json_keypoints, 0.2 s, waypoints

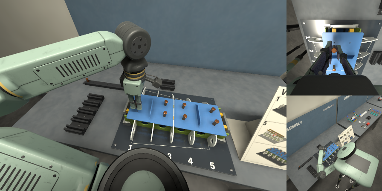R 502 25 128, 0 0 -100, 98 -20 0, 12. Base. Head 0 49. Camera 234 0 482, 66 0 -75, 0 -100 0
{"arm": {"points": [502.5, 25.4, 247.9, 486.1, 28.7, 128.0, 517.9, 22.1, 127.8]}, "base": [0.0, 0.0, 0.000], "head": [-0.002, 0.849]}

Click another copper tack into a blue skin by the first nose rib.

{"arm": {"points": [503.0, 27.1, 232.2, 492.7, 29.1, 112.2, 512.3, 25.1, 112.1]}, "base": [0.0, -0.1, 0.000]}
